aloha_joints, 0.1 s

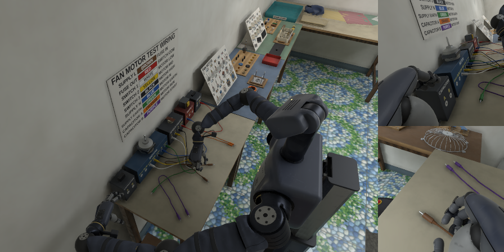R joints 70 53 -102 94 -56 55 126, 394 -174 48, -42 5 -91, 13 99 -1, 13, tips 17 27 106, 17 67 107, 6 43 74, -10 40 66, -22 39 59. L joints 64 31 -56 28 132 -85 -75, 638 241 152, -16 -58 -80, -44 76 -47, 96, tips 15 12 123, 21 -106 124, 4 -106 125, -13 -107 122, -28 -104 102. Torso joints 734. Camera 188 613 1166, 25 -67 -70, -93 -37 1
[1.120, 0.546, -0.970, 0.491, 2.299, -1.485, -1.312, 1.00, 0.015, 0.012, 0.123, 0.021, -0.106, 0.124, 0.004, -0.106, 0.125, -0.013, -0.107, 0.122, -0.028, -0.104, 0.102, 1.227, 0.920, -1.772, 1.648, -0.975, 0.966, 2.202, 0.13, 0.017, 0.027, 0.106, 0.017, 0.067, 0.107, 0.006, 0.043, 0.074, -0.010, 0.040, 0.066, -0.022, 0.039, 0.059, 0.734]

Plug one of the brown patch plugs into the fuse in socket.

[1.119, 0.547, -0.970, 0.494, 2.299, -1.484, -1.311, 1.00, 0.015, 0.012, 0.123, 0.021, -0.106, 0.124, 0.004, -0.106, 0.125, -0.013, -0.107, 0.122, -0.028, -0.104, 0.102, 1.196, 0.944, -1.793, 1.726, -1.020, 0.792, 2.337, 0.14, 0.016, 0.027, 0.106, 0.017, 0.066, 0.107, 0.006, 0.043, 0.074, -0.010, 0.040, 0.066, -0.021, 0.040, 0.060, 0.734]
